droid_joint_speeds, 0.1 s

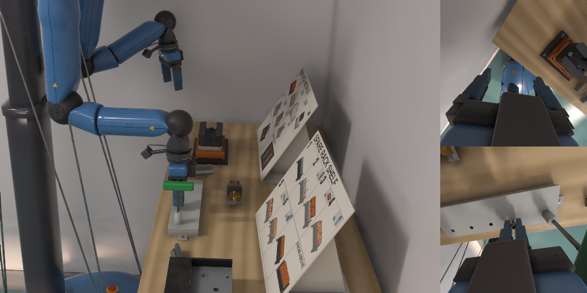R joints 12 -9 104 0 -95 -13, 374 -281 913, 1 0 -100, 2 -100 0, 12. L joints 29 -19 137 0 -111 -1, 294 334 1051, 11 6 -99, 47 -88 0, 94. Torso joints 845. Base. Camera 499 -1695 1700, -1 92 -40, 100 3 4

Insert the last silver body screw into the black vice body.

[-0.02, 0.00, 0.27, 0.00, -0.28, 0.02, 1.00, 0.00, 0.00, 0.00, 0.00, 0.00, 0.00, 0.00, 0.000, 0.000, 0.000, 0.00]
